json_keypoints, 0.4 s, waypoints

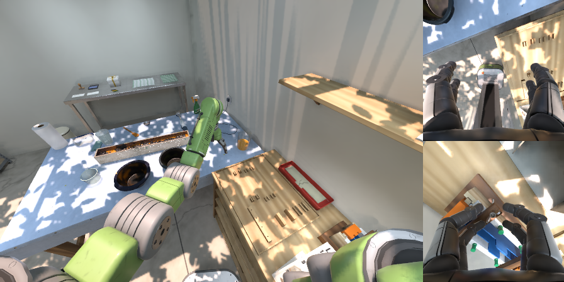R 11 -666 152, -1 1 -100, 33 94 1, 33, tips 19 -25 146, 18 24 146, -18 25 146, -18 -24 147. L 635 -38 297, 0 0 -100, 0 -100 0, 126, tips 18 74 147, 18 -74 147, -18 -74 147, -18 74 147. Base. Camera 116 -8 850, 73 -4 -68, -6 -100 0
{"right": {"points": [11.5, -667.3, 271.6, 2.2, -691.1, 151.5, 19.4, -641.3, 151.8], "thumb": [18.5, -24.6, 146.4], "index": [18.4, 24.1, 146.3], "middle": [-18.4, 24.7, 146.4], "ring": [-18.4, -24.2, 146.5]}, "left": {"points": [635.1, -37.8, 417.5, 634.9, -110.7, 297.4, 634.9, 35.4, 297.6], "thumb": [18.4, 74.0, 146.6], "index": [18.4, -74.1, 146.5], "middle": [-18.4, -74.1, 146.5], "ring": [-18.4, 74.1, 146.5]}, "base": [0.0, 0.0, 0.000]}

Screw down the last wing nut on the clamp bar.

{"right": {"points": [10.7, -666.9, 271.8, 24.5, -688.6, 151.6, -4.7, -644.6, 151.9], "thumb": [18.5, -24.5, 146.3], "index": [18.4, 23.7, 146.2], "middle": [-18.4, 25.2, 146.4], "ring": [-18.4, -23.8, 146.5]}, "left": {"points": [635.1, -37.9, 417.5, 635.0, -110.8, 297.4, 634.9, 35.3, 297.6]}}
